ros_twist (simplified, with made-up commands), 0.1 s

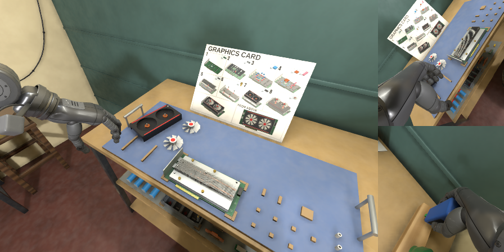R 570 -643 169, 0 1 -100, 100 -9 0, 36, tips 16 21 124, 21 71 125, 3 72 125, -13 68 121, -28 67 109. L 412 289 182, 0 1 -100, -65 76 1, 58, tips 15 -10 124, 21 -83 126, 4 -83 125, -12 -84 122, -27 -85 109. Base. Camera 146 11 516, 73 12 -68, 14 -99 -2

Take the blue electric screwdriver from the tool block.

right_twist: {linear: {x: -0.009, y: -0.004, z: 0.100}, angular: {x: 0.00, y: 0.00, z: 0.00}}
right_gripper: {position: 0.021}
right_thumb: {thumb_x: 0.000, thumb_y: 0.000, thumb_z: 0.000}
right_index: {index_x: 0.000, index_y: 0.000, index_z: 0.000}
right_middle: {middle_x: 0.000, middle_y: 0.000, middle_z: 0.000}
right_ring: {ring_x: 0.000, ring_y: 0.000, ring_z: 0.000}
right_little: {little_x: 0.000, little_y: 0.000, little_z: 0.000}
left_twist: {linear: {x: 0.000, y: 0.000, z: 0.000}, angular: {x: 0.00, y: 0.00, z: 0.00}}
left_gripper: {position: 0.058}
left_thumb: {thumb_x: 0.000, thumb_y: 0.000, thumb_z: 0.000}
left_index: {index_x: 0.000, index_y: 0.000, index_z: 0.000}
left_middle: {middle_x: 0.000, middle_y: 0.000, middle_z: 0.000}
left_ring: {ring_x: 0.000, ring_y: 0.000, ring_z: 0.000}
left_little: {little_x: 0.000, little_y: 0.000, little_z: 0.000}
cmd_vel: {linear: {x: 0.000, y: 0.000}, angular: {z: 0.00}}
